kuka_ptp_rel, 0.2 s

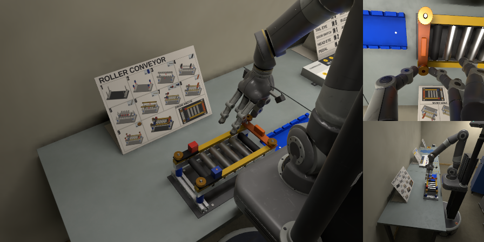R joints 18 -7 2 144 -7 46 -122, 355 -68 964, 6 3 -100, -2 100 3, 24, tips 0 -25 175, 30 94 176, 0 23 179, -30 94 176. Torso joints 730. Base. Camera -180 523 1635, 64 -38 -67, -52 -85 -1

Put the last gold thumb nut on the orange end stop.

PTP_REL {A1 -0.05, A2 0.27, A3 0.03, A4 0.26, A5 0.21, A6 -0.63, A7 0.21}
GRIP(8.7)
